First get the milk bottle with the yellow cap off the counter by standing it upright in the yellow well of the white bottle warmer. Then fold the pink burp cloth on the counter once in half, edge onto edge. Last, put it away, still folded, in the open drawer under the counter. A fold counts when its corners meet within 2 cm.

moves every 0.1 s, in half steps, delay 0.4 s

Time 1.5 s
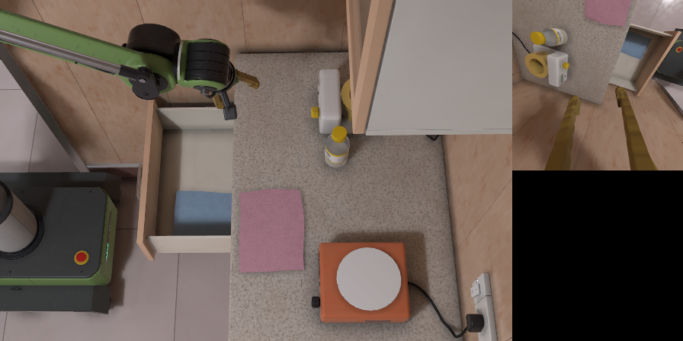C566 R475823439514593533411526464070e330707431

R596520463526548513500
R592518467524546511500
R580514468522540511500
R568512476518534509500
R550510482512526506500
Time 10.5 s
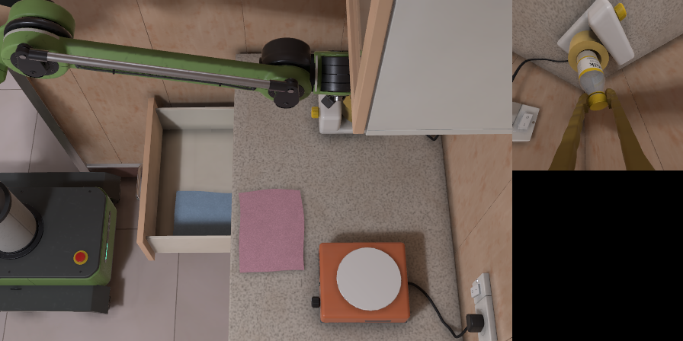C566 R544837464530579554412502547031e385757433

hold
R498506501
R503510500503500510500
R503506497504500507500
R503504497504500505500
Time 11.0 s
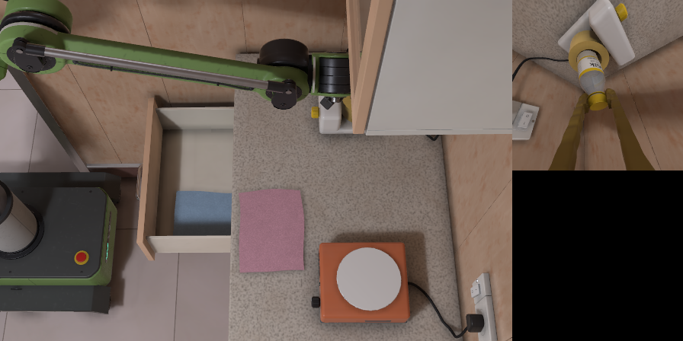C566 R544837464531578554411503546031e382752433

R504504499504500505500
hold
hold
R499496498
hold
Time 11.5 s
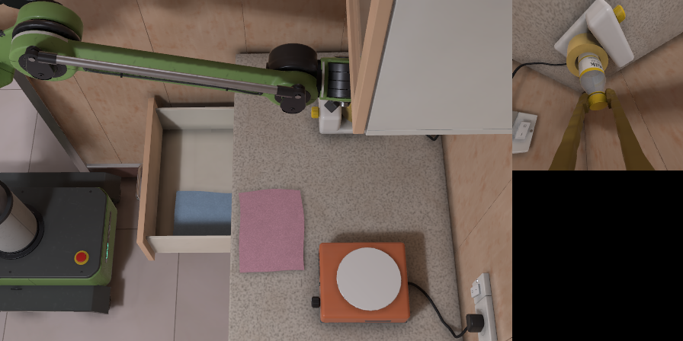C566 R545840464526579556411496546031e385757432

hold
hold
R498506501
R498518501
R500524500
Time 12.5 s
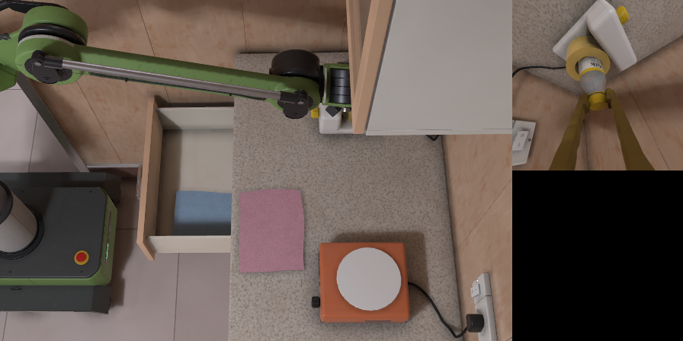C566 R545845464525579557412495546031e387760432

R499506498
hold
hold
R500504500498500501527
R498502501
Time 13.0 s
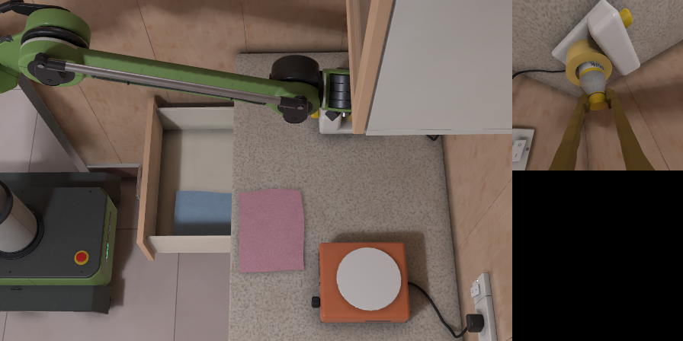C566 R545848464525578557412495546031e388761432

R498500501
hold
hold
hold
hold
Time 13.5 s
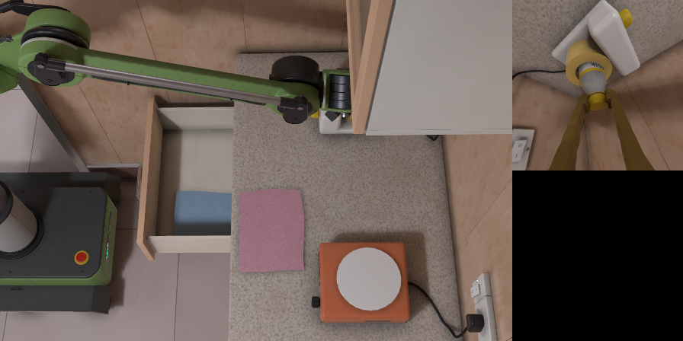C566 R545849463525578557412495546034e388761431

hold
R495480491
R490460482
R479438468
R470428457499496498500
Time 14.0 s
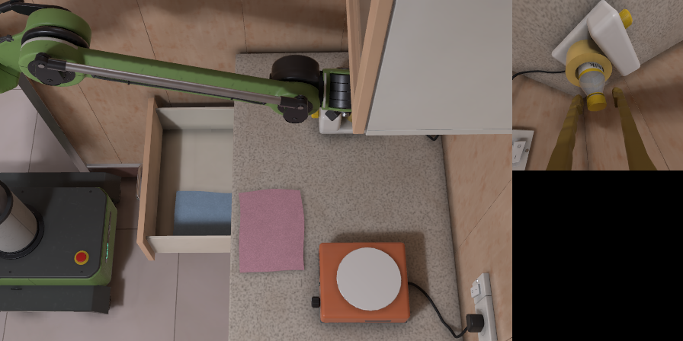C566 R545849464525579556412495546058e388761432

R457444447489480493500
R447470445479464486500
R439494444473452483500
R434502441472448482500
R431508438470448483500
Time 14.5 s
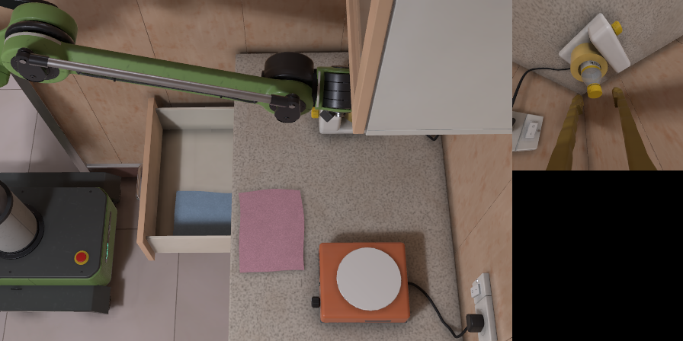C566 R540836456524579556410496544058e383754429

R431508440470448483500
R431508440470448483500
R432510439470448483488
R434512441470448483500
R436512441470448486500
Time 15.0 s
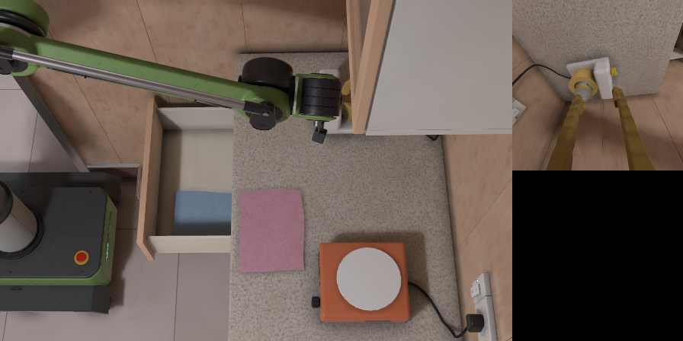C566 R523836440516588544402518500058e374742426

R444512450472444492500
R456510461475442497500
R462510466476442502500
R459508466477442503500
R459508466478442502500
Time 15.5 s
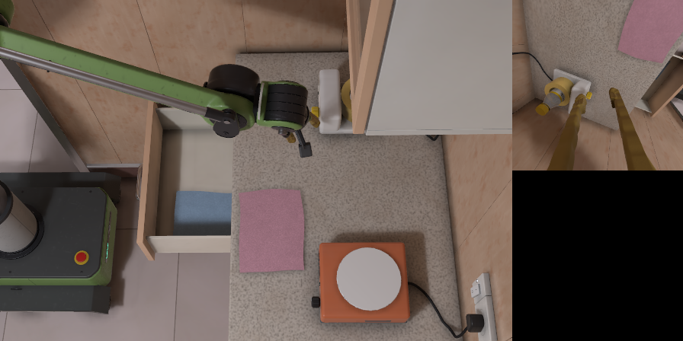C566 R506839424514595527418526450046e363729425

R462510466478442502500
R462510466478444502500
R465508469478446502500
R470506473481454502500
R475506479486462501500
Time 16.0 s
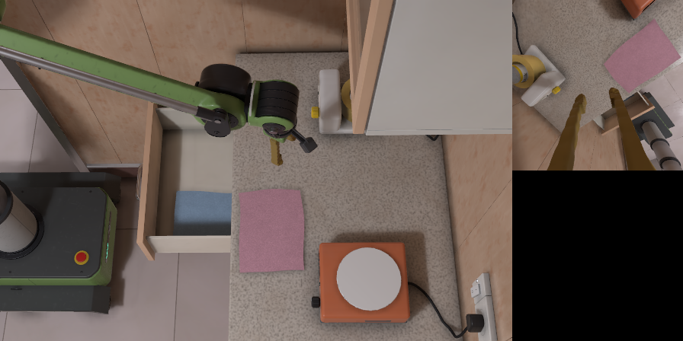C566 R496843415503599512457512411046e360727425

R482504484488474502500
R486500489493484501500
R493498495496492501500
hold
hold
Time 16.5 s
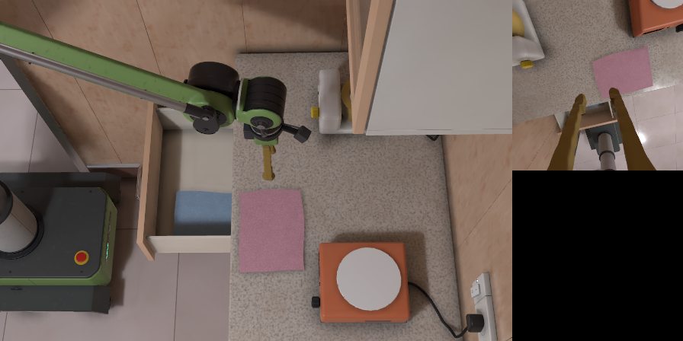C566 R488846408500600497498497400046e356724426

hold
R497498500
R497506500e536538497
R497520500e536550497
R499534498e536564497
R500544500e537572495
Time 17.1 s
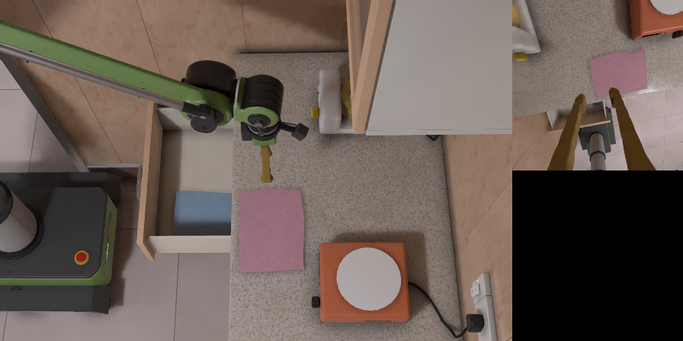C566 R487846407500600494503494400046e356723427

R498548501e537574495
R498542501e536572497
R497536500e533570496
R497534500e532570498
R497538500e533572496
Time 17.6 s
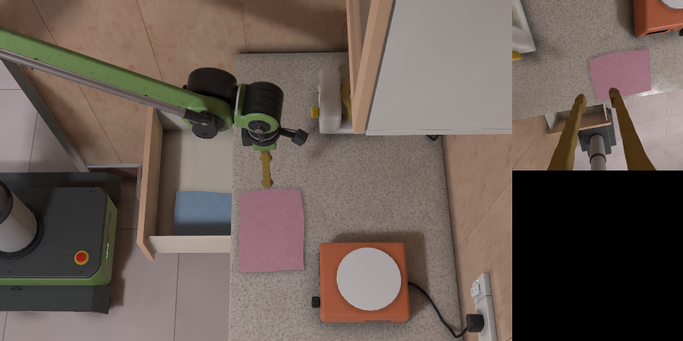C566 R487852407500600494503494400046e356730427

R500542500e533574496
R499542498e535572495
R497538500e533570496
R497530500e529568497
R498520501e529560497
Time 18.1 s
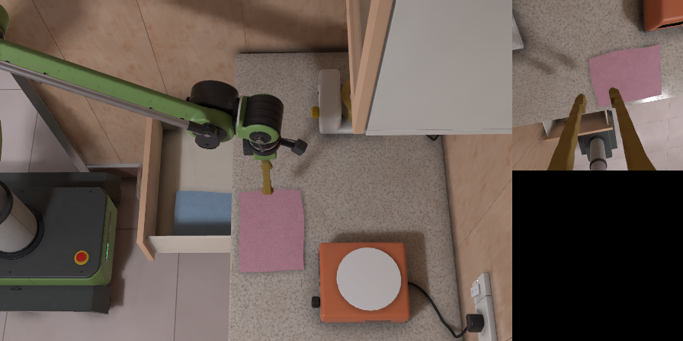C566 R487863407500600494503494400046e356741427

hold
hold
hold
hold
hold
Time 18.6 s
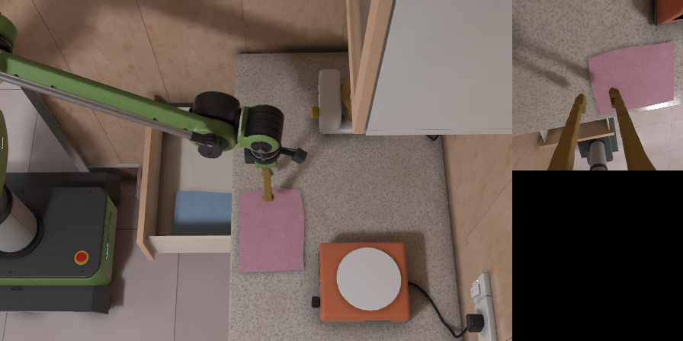C566 R487874407500600494503494400046e356752427

R502512499
R502524499500502500500
R502528499
R499522498500502500500
R499520498
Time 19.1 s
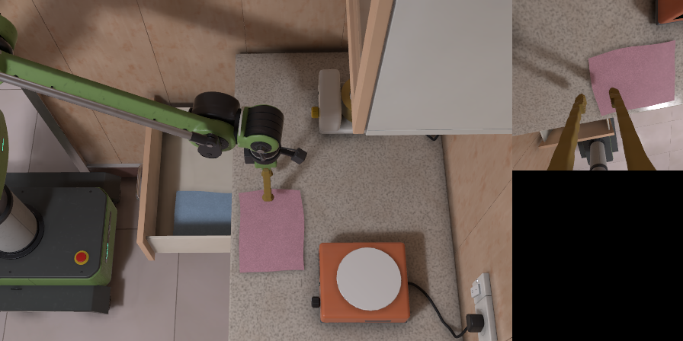C566 R487874407500600494503494400046e356752427

R499518498
R498514501
R500512500
R500508500
hold
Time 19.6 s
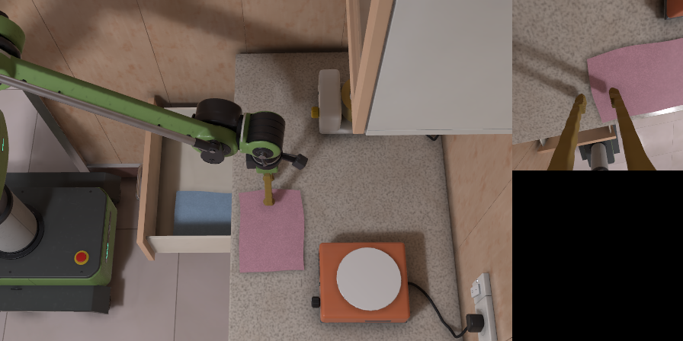C566 R488881406500600494502494400046e359755426

R497498500
hold
hold
R498504501
R498508501
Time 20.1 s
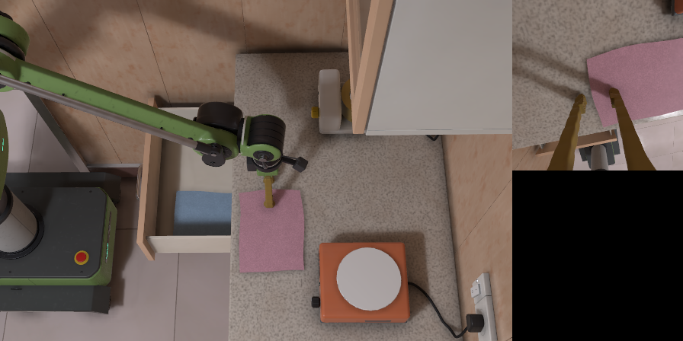C566 R488884406500600494502494400046e360756426

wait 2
R497506500500500500495
R497506500500500500490
hold
R498504501497500500485
R499504498
R499506498496500501488
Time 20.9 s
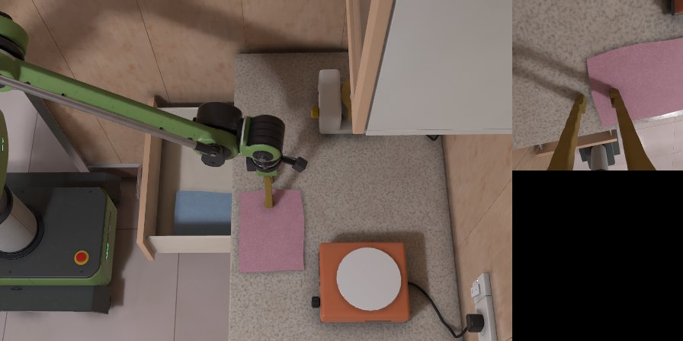C566 R488884406500600494502494400046e360756426

R499506498494500499500
R499506498494500499490
R499506498493500501500
R500506497493500501491
R500506497492500499500
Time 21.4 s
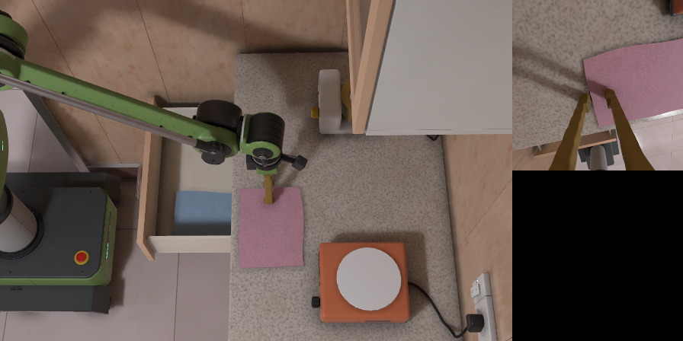C566 R488884407500600492502492400026e360756427

R499506496490500500493
R500506497489500499500
R499506496487500500495
R499506496487500500500
R500506497487500500500
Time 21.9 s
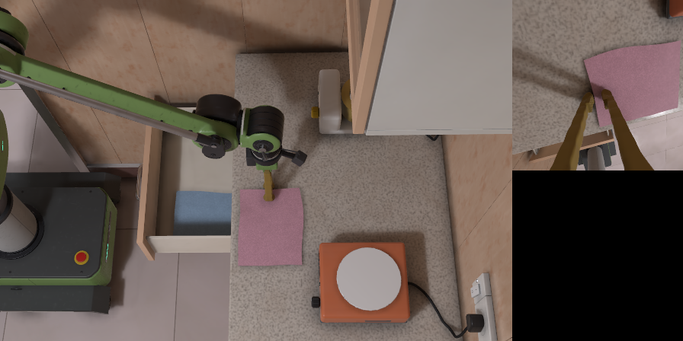C566 R488884407500599486502486401015e360755428

R499506496486500499500
R499506496486500499500
hold
R501506494498500501500
R501506494501500502500
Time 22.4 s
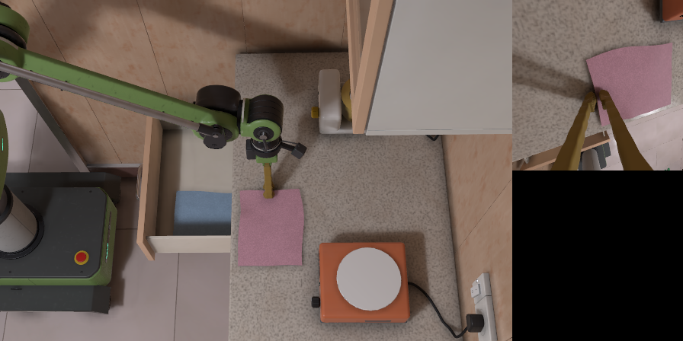C566 R488884407500597476502476403007e360756431

R501506494503500500500
R499500493507500499500
R499494493510500500500
R498484491517500499495
R499472493526500500500
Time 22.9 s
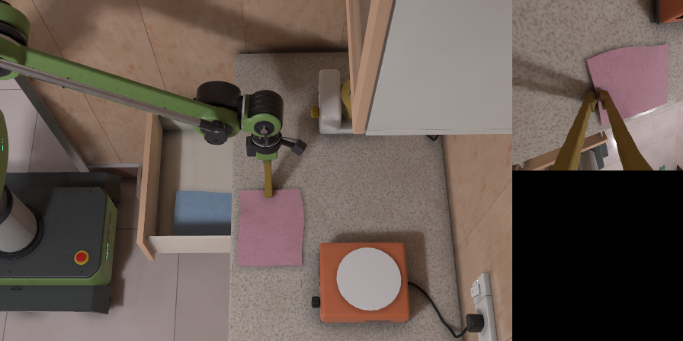C566 R488884408500596472502472404006e361756432

R498466488531500500500
R498464488534500501500
R499458486533500499500
R500454482530500499500
R498458481526500500500
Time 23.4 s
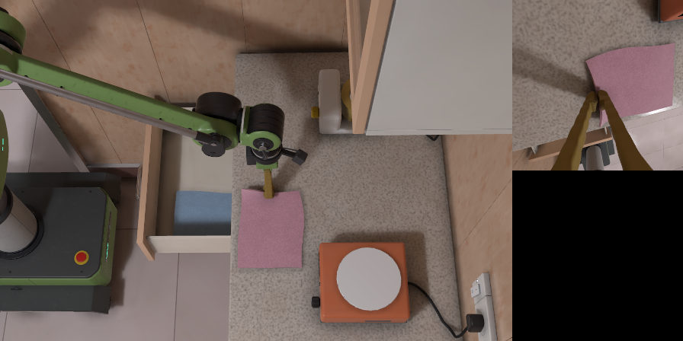C566 R488880405500599488502488401001e359755428

R497466484521500501500
R500476490516500500500
R498482491510500500500
hold
R499494498502500499500
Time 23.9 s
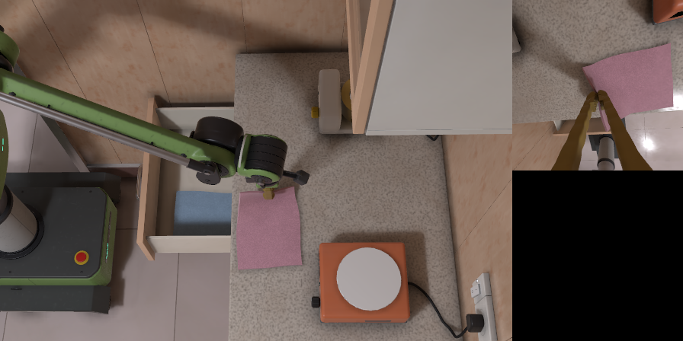C566 R488870401500599515502515401000e357753420

hold
hold
R498498501
R497498497503500500500
R496496485508498501500
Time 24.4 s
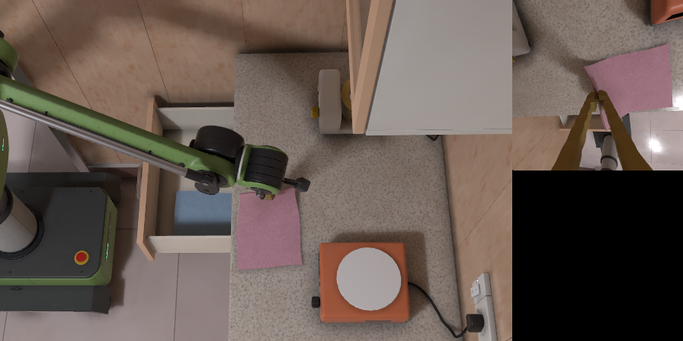C566 R488867400500598521502521402000e356754417

R493496472516498500500
R492494462523496499500
R492494455528494500500
R493498447533494502500
R494504443533494502500
R496510439533496502500
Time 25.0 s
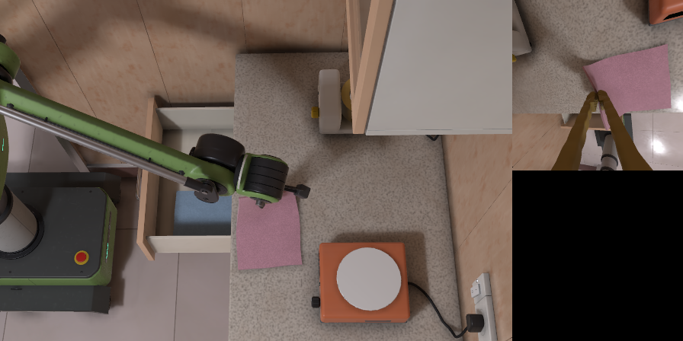C566 R488867397499596526503527404000e357755414

R499514442530500502500
R501516445527500501500
R502516455524500501500
R502516462518500500500
R500514469511500501500
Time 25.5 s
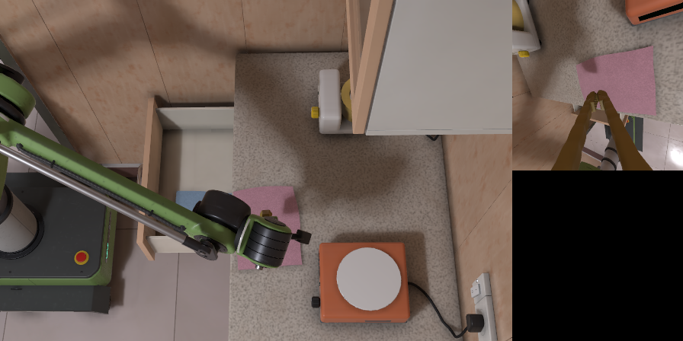C566 R487868383496585552506552415000e363765400

R500514469507500502500
R500516469506500501500
R500518469504500499500
R499516470504500499500
R501514476503500500500
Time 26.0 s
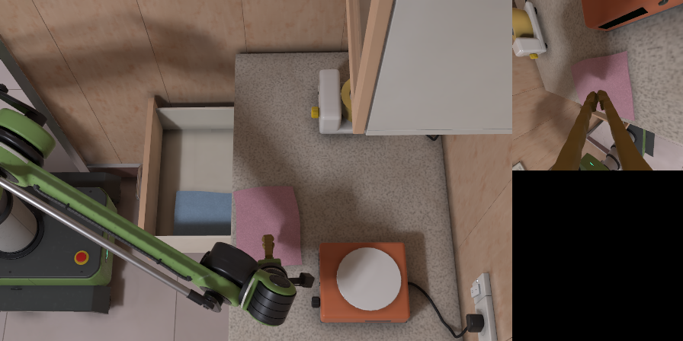C566 R487873371495574567506567426000e369778388

R500508484503500500500
R499502493
hold
hold
hold
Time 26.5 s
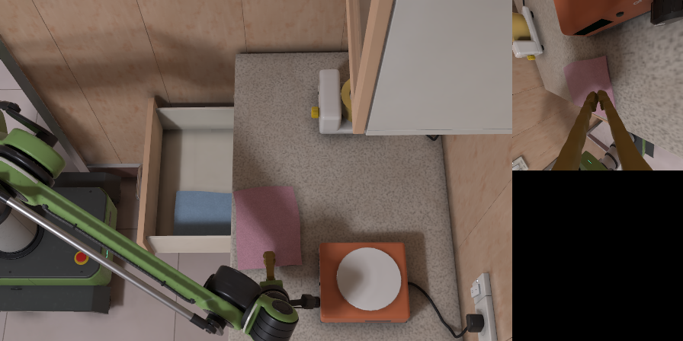C566 R488878363495571570505570429000e371787383

R498492510494500499500
R496488521486500499500
R495482535476500499500
R494480546470502498540
R493480558465502498540
